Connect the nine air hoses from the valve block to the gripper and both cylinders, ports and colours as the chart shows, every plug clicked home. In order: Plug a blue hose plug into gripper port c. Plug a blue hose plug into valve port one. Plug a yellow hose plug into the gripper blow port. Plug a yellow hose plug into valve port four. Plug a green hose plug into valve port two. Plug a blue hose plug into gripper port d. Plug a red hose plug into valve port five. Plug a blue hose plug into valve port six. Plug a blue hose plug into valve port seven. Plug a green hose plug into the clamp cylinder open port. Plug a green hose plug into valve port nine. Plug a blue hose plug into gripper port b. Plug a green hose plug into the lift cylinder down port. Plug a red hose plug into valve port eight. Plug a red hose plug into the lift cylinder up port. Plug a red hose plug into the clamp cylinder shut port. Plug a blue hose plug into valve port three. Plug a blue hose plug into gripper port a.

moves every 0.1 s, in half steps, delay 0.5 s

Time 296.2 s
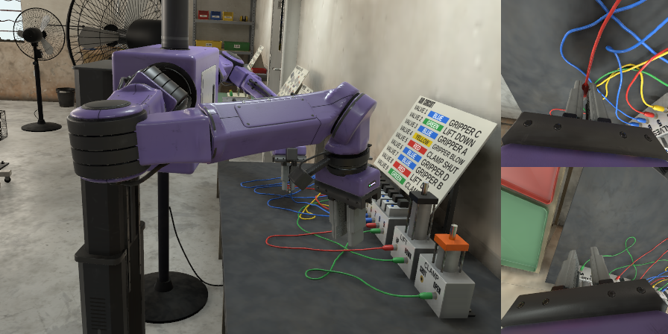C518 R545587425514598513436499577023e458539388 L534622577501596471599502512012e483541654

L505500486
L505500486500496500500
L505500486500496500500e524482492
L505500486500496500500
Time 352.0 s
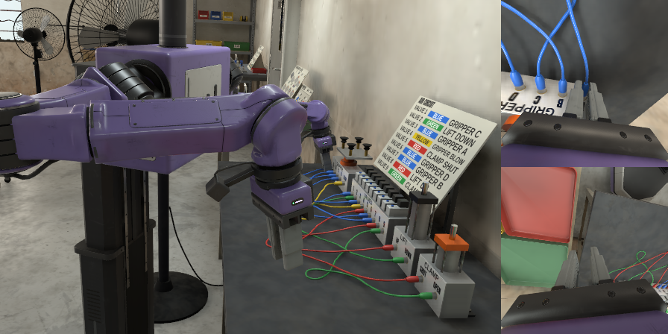C518 R518587404516598509457499590023e425539389 L578629657528596501491501600012e481566643

L493502498
hold
hold
L492500496
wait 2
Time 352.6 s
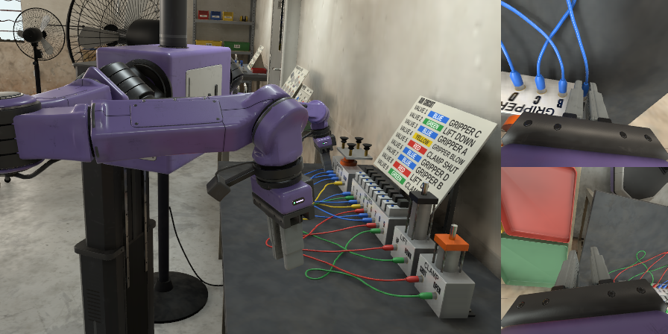C518 R518587404516598509457499590023e425539389 L578629657528596501491501600012e480566643

hold
L495500496500500503514
L498500497500500503511
hold
L500498500
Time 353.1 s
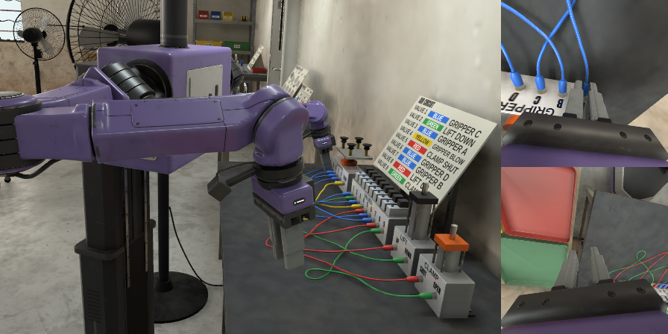C518 R519587404516598509457499590023e425539389 L578629657529596501492501600012e479567643

L498490501
L493476500
L480458500500502500500
L467444500500504500500
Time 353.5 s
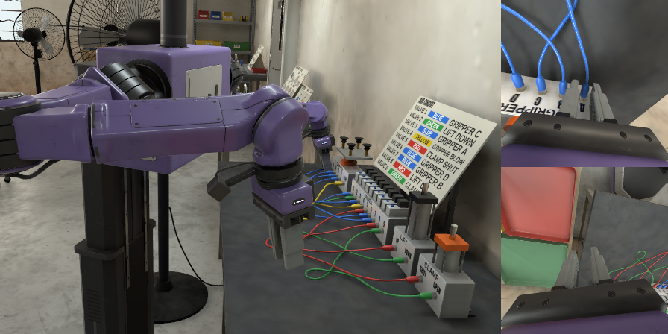C518 R518587404516598509457499590023e425539389 L577629657528596501491501600023e479566643

L456436501500508503500
L448438501500512503500
L445444503501520504500e459498495
L446452505502528506500
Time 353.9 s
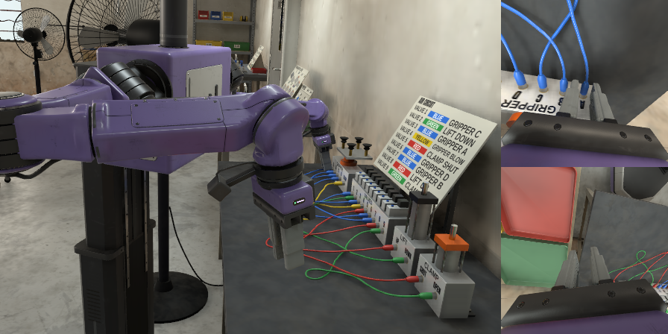C518 R519587404516598509457499590023e425539389 L577628657528596501491502600023e479566643

L449458505503536508500
L452462503503540510500
L454464502503542510500
L455466503504542509500e482494499
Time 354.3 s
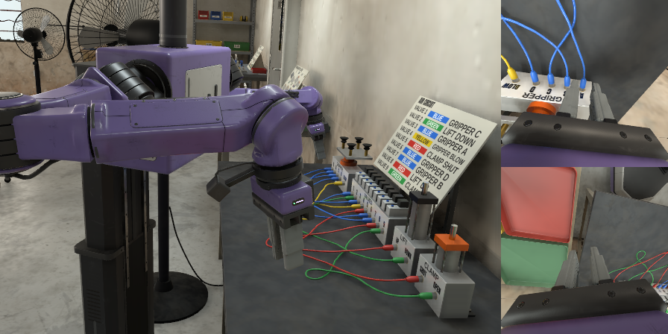C518 R518587404516598509457499590023e425539389 L569616657528596500497501600023e472564643

L454466505504542509500
L454466505504542509500
L454464505504542509500
L454466505504542509500
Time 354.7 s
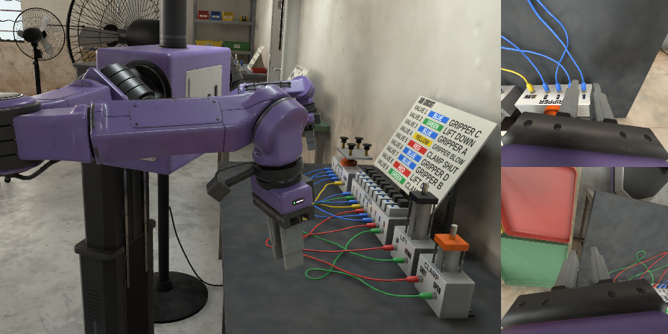C518 R518587404516598509457499590023e426539389 L560609658523597496517500599023e466564643

L454466505504544509500e483490498
L454466505504544509500
L455466506504542509500
L455466506502540509500
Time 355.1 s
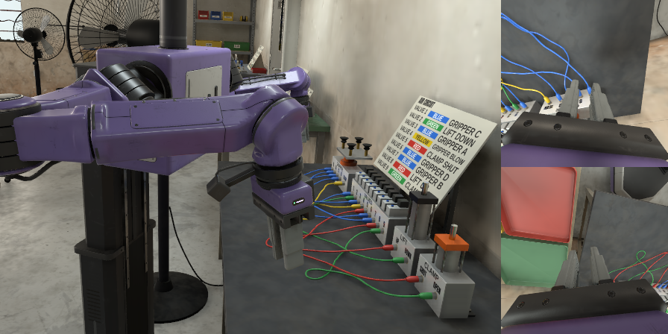C518 R518587404516598509457499590023e426539389 L552603658517598494541498591023e463562642

L456466505502540509500
L461468504503538508500
L468474504503532508500
L475482504504522505500
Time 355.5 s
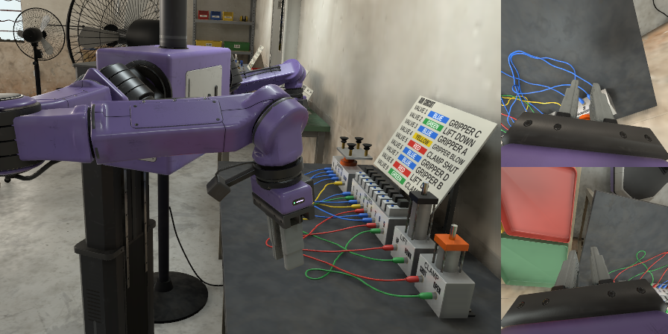C518 R518587404516598509457499590023e426539389 L544597659511599493563499578023e459560642

L484490502501512504500
hold
hold
L500500500500500500500
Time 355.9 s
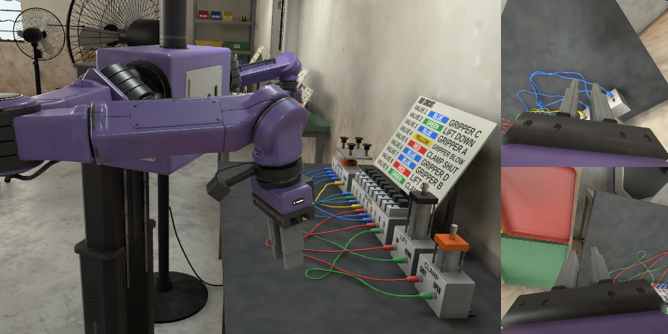C518 R518587404516598509457499590023e426539389 L538592660505600493578500563023e456557642

hold
hold
hold
hold
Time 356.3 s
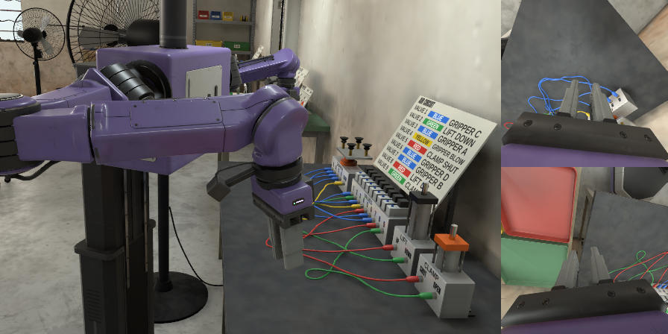C518 R518587404516598509457499590023e426539389 L534590661502600494584502555023e455555642

hold
hold
hold
hold
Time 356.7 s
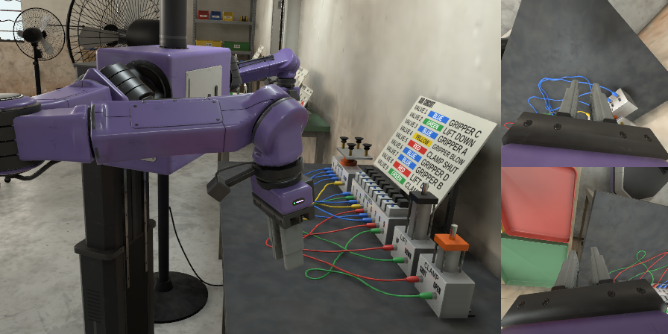C518 R518587404516598509457499590023e426539389 L534590661502600494584502555023e455555642

hold
hold
hold
hold
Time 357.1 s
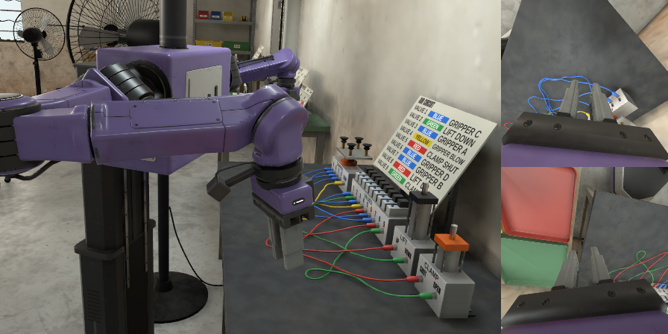C518 R518587404516598509457499590023e426539389 L534590661502600494584502555023e455555642

done
